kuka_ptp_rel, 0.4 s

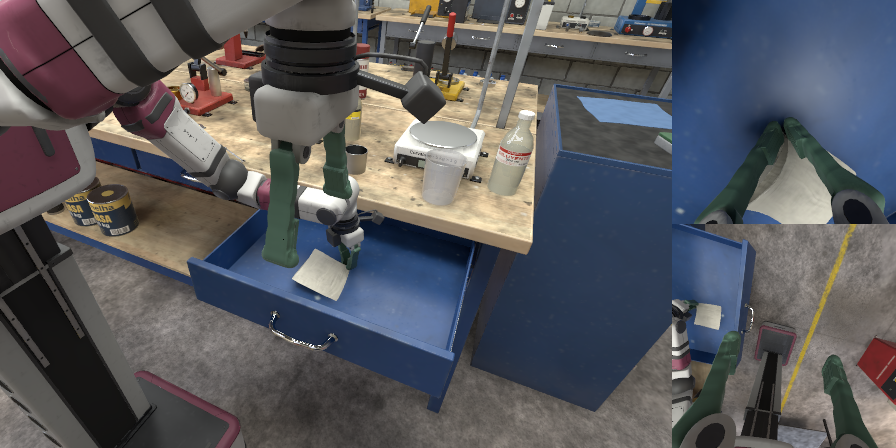R joints 108 2 14 -156 115 -154, 525 37 1181, 0 0 -100, 0 -100 0, 100. L joints 12 29 78 24 -85 55, 415 447 743, 10 10 -99, 84 -54 3, 4. Torso joints 766. Camera 655 -215 1379, -31 74 -59, 91 41 3

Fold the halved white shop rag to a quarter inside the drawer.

R: PTP_REL {A1 0.17, A2 0.02, A3 -0.39, A4 0.00, A5 -0.20, A6 -0.10}
L: PTP_REL {A1 0.04, A2 -0.02, A3 -0.05, A4 -0.02, A5 0.01, A6 -0.02}
L: GRIP(8.8)
